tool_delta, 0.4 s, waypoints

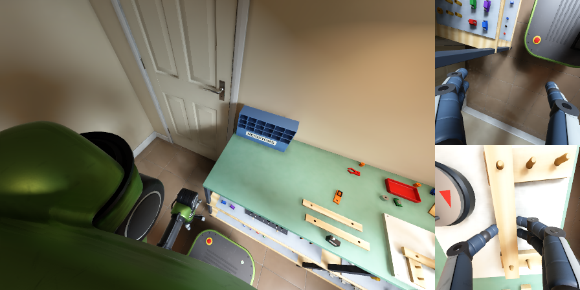R 883 734 -41, 2 100 -2, -46 -1 -89, 27, tips 0 -23 144, 12 21 146, -12 21 146. L -133 873 191, 8 97 24, -31 26 -91, 126, tips 0 75 145, 12 -74 147, -12 -74 147. Base. Camera 1578, 0 79 61, 100 0 0

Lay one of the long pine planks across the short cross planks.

R500500503500500500509t500494500i500505500m500505500 L500500500
